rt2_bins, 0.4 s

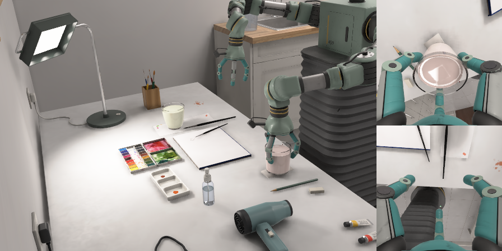R 538 -141 196, 12 1 -99, -45 -89 -6, 106, tips 0 -61 146, 53 31 147, -53 30 147. L 611 340 71, 0 0 -100, 0 -100 0, 78, tips 0 49 146, 41 -21 146, -41 -22 146. Camera 1290 1393 753, -30 -86 -41, -93 36 -8

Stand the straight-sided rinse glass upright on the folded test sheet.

0 128 128 128 128 128 128 64 128 128 128 128 128 128 128 128 128 128 128 128 128 128 128 100 128 142 130 145 119 131 111 118 131
